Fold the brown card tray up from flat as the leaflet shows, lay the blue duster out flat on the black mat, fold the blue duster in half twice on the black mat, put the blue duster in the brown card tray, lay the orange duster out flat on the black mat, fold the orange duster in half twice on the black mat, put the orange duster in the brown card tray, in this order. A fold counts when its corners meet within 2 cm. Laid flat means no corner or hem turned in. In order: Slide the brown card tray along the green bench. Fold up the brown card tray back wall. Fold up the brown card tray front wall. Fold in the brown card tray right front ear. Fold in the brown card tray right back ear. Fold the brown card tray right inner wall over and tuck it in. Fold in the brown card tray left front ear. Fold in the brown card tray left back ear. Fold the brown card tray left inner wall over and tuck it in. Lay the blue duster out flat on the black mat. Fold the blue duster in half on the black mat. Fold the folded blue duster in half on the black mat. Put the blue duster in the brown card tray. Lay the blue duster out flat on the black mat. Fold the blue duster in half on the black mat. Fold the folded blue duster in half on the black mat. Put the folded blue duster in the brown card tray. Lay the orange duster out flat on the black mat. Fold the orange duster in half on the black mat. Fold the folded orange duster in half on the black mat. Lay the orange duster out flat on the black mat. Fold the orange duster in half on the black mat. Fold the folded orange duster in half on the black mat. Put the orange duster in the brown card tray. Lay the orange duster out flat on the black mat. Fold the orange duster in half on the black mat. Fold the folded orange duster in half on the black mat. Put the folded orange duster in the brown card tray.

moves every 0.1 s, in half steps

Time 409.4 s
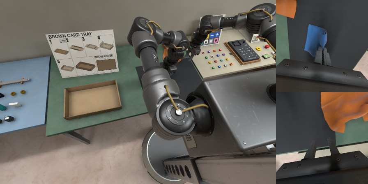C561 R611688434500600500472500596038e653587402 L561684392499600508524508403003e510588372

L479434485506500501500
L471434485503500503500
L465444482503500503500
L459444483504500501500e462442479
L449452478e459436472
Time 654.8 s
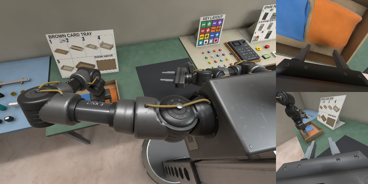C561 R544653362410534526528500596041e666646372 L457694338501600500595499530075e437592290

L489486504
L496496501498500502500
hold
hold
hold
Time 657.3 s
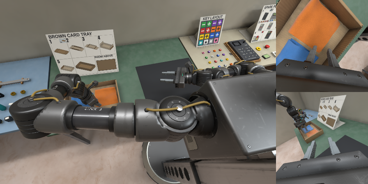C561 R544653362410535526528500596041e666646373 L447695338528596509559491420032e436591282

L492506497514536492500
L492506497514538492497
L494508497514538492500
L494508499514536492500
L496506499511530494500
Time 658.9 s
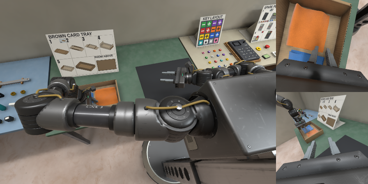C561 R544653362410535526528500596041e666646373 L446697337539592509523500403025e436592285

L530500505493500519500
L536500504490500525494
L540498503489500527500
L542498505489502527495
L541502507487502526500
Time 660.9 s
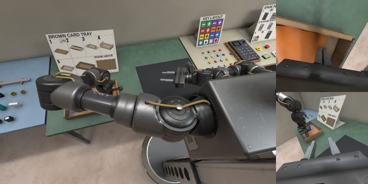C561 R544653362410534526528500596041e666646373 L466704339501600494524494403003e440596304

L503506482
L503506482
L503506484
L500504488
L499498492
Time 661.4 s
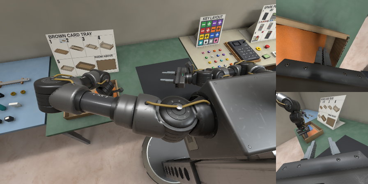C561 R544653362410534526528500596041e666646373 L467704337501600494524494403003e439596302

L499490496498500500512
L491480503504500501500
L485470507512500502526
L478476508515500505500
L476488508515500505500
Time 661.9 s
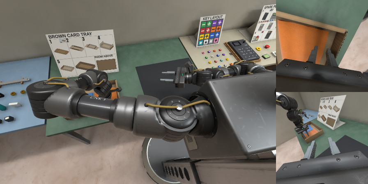C561 R544653362410534526528500596041e666646373 L464700337500600500524500403028e438593296

L483498507512500502500
hold
hold
hold
hold
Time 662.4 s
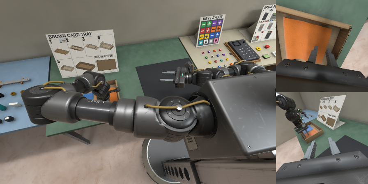C561 R544653362410535526528500596041e666646373 L462699338499600505524505403028e437593292

L499508496500500502503
L497518493
L499522492498500500500
L499522492498500500495
L501518494498500500500
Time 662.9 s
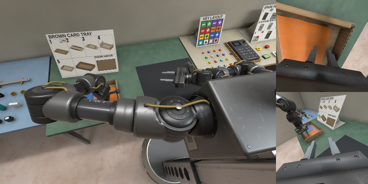C561 R544653362410535526528500596041e666646373 L462703336499600504524504403031e437595293

L501514496498500500491
hold
L498506500500500500496
L498506502
L498506502500500500495
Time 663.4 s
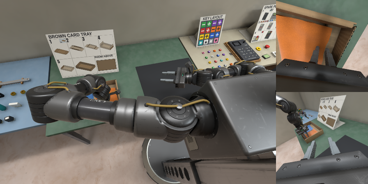C561 R544653362410534526528500596041e666646373 L462704336499600504524504403020e437595294

L497506504
L499506506
hold
hold
hold
hold
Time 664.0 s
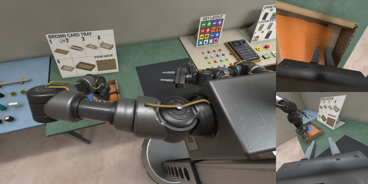C561 R544653362410534526528500596041e666646373 L461704337499600504524504403016e437595294

hold
hold
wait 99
L498506502500500500495
L497506504500500500493
L497504506
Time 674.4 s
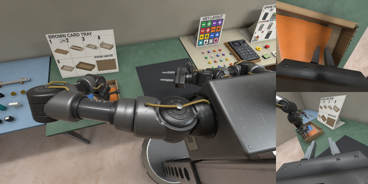C561 R544653362410534526528500596041e666646373 L461704337499600504524504403012e437595294

L499504508498500500494
L499506508
L499506508
L497504508
hold
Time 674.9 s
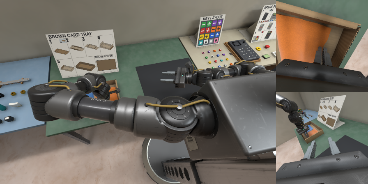C561 R544653362410534526528500596041e666646373 L461704338499600503524503403005e438595296

hold
hold
L499506504500500500500
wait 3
L500498502
L500492502e500490500
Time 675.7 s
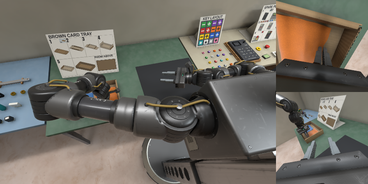C561 R544653362410534526528500596041e666646373 L461704339499600503524503403004e438595296

Re500498498 L499482504
L499472504500500500495
L498462510
L497458516
L498472514
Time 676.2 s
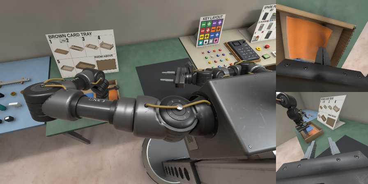C561 R544653362410534526528500596041e666646373 L460697341499600503524503403001e437592295

L499488504e499488504
hold
L500500500
hold
hold
hold
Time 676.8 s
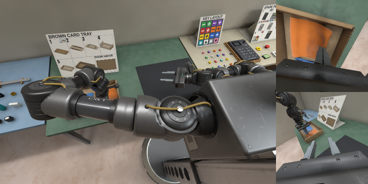C561 R544653362410535526528500596041e666646373 L460696341499600503524503403001e437591295

L501510494490500498500
L502520488485500495500
L505530485487500496500
L505532485
L504528489
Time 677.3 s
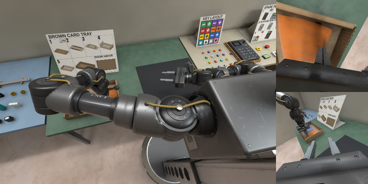C561 R544653362410535526528500596041e666646373 L461701339501600495524495403001e438593300

L502522490
L503516496
L501514496
L503512496
hold
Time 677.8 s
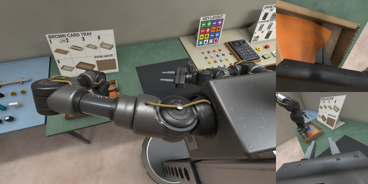C561 R544653362410534526528500596041e666646373 L461704338501600496524495403001e439595300

L501506492
L502506488
L503506484
L503506484
L502506486
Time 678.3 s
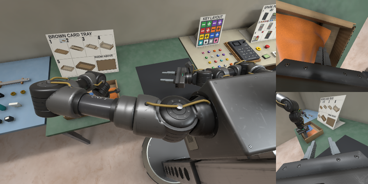C561 R544653362410534526528500596041e666646373 L462704336501600496524496403001e438595298

L502504490498500500514
L499500494502500500507
L498496498504500503515
L497490506506500503500
L499484508506500501523
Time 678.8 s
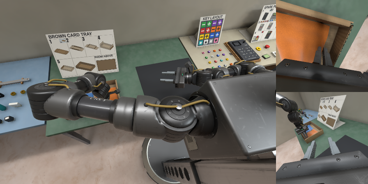C561 R544653362410535526528500596041e666646373 L462703335500600498524498403007e438594296

L501480508508500501500
L503480507510502502513
L501488506508500503500
L501496504506500501500
L501500504
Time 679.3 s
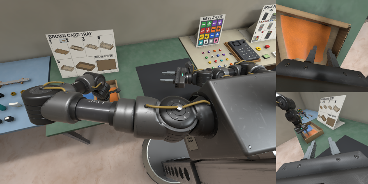C561 R544653362410535526528500596041e666646373 L462700337499600505524505403035e437593292

hold
hold
hold
L500506500
L500514502502500502500
L498520502
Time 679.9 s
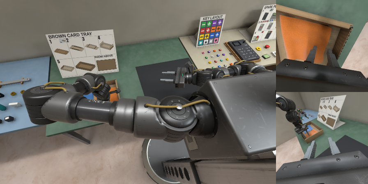C561 R544653362410535526528500596041e666646373 L462702337498600506523506403035e437594293

L500518502504500501500
L500514500
L500510500
hold
hold
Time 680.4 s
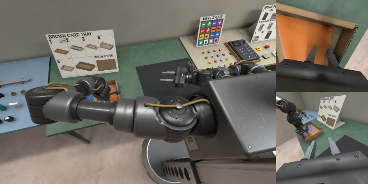C561 R544653362410534526528500596041e666646373 L462704337498600507523507403035e437595293

L500502500496500499500
L500504500492500499500
hold
hold
hold
L500506500
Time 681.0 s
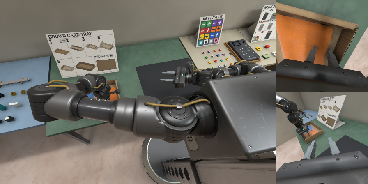C561 R544653362410534526528500596041e666646373 L462704338499600504524504403035e438595295

L500508500498500500500
hold
hold
hold
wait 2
L500508502498500500496
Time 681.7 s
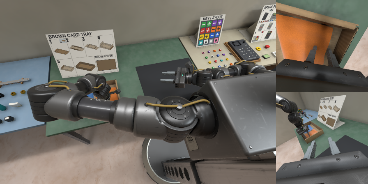C561 R544653362410534526528500596041e666646373 L462704338499600504524504403035e438595295

L499508504500500500492
L497508504
L498508502500500498496
L497508504
L499508504500500500495
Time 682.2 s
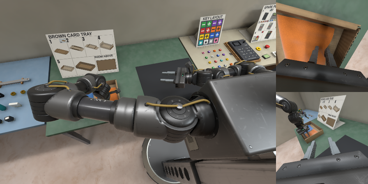C561 R544653362410534526528500596041e666646373 L461704339499600505524505403023e438595295

L499508506
L499508506502500500500
L497508506
hold
hold
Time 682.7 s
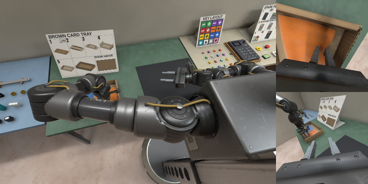C561 R544653362410534526528500596041e666646373 L461705339499600506524506403019e438595295

hold
hold
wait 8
L499508504500500500496
L499508506502500500492
L497508508
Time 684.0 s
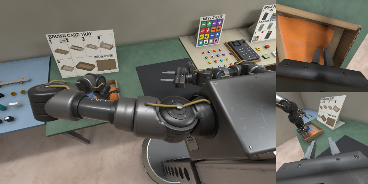C561 R544653362410534526528500596041e666646373 L461704340499600506523506403013e438595295

L497508506504500501496
L497508508
L497508506504500501497
L497508508
L497508508502500500500
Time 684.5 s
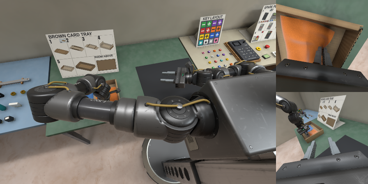C561 R544653362410534526528500596041e666646373 L461704341498600509523509403006e438595294

hold
L499506506
L499506504500500500490
hold
hold
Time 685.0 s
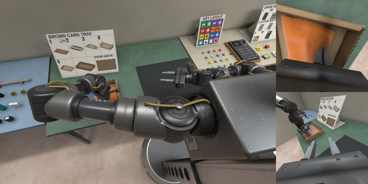C561 R544653362410534526528500596041e666646373 L461704342497600509523510403004e438595295

hold
L499500504
L499492504
L499482504
L499470506
L499458508e497478495
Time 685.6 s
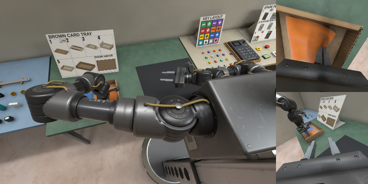C561 R544653362410535526528500596041e666646373 L460702342498600509523510403002e437594294

L498452512
L498466510
hold
hold
hold
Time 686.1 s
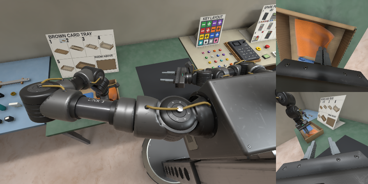C561 R544653362410535526528500596041e666646373 L460695344498600509523509403002e437591293

L500500500
hold
hold
R506498503 L501488504500502500500
R513496506500498502500 L505474507500504500500
R524492514502496502500 L510458512500508500500
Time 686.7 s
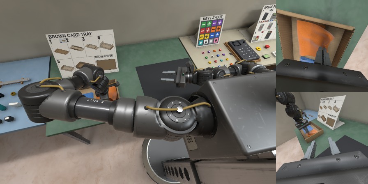C561 R545652363409534526527500596041e667645373 L460691345498600509522510403002e437590293

R531490518501494504503 L512448512498510502500
R533488520e544468516 L513442517498512502500
R533490520500494502500 L515440519496512501500
R531490520500494502496 L515442517496516499500
R531490520502494502495 L515444517496518499500
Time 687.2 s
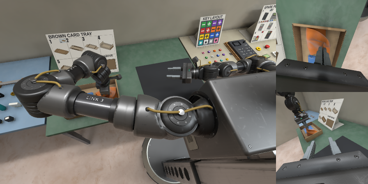C561 R553650367408532522523500597044e678638377 L464678349498600508512508401002e437585295

R533490520501494504500 L519444518498522502500
R533488520 L523442518498524502500
R533490520500494502500 L525444519498528502500
R533488520500494502500 L525446519498530502500
R533488522501494504500 L527448521498532502500
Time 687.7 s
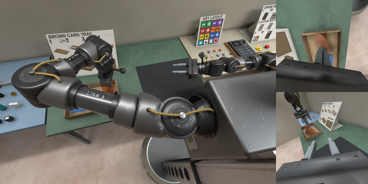C561 R561647373406529517518500598039e689632377 L470663354499600506488506401002e438580300

R531488522501494504500 L527448521496532501500e516434535
R530488524499494504500 L529448521496534501500e520422536
R532486524500494502500 L529444521498536502500
R530484524502494502500e535462496 L533448522498538502500e517452531
R527484523502492502503 L531456522498538502500
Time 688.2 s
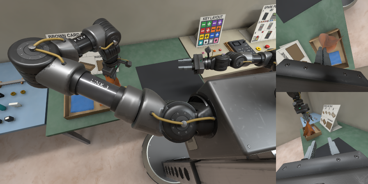C561 R568644378405527513514500599039e698626377 L476652358499600504461504408002e442567309

R524482524499492504500 L531458522498538500500e521456532
R524484526499492504500 L531464520498538500500e522454526
R522480528501492504496 L533462522500538500500
R520480528501492504494 L533464520500538502500
R518478527499492504500 L533466522500538502500
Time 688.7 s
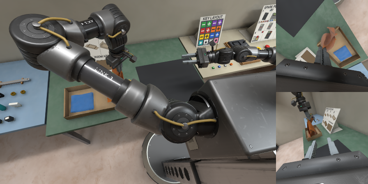C561 R574639384403524506507500600036e704619377 L484642364499600504434502425002e448557316

R515478529499494504500 L529470519500538502500
R513478529499492504500 L529472519498538500500
R511476528501492504500 L531472520500538500500e525470522
R513474529501492504500 L533472520500538500500e531462522
R512478526499492504500 L530476517500536502500e531458520
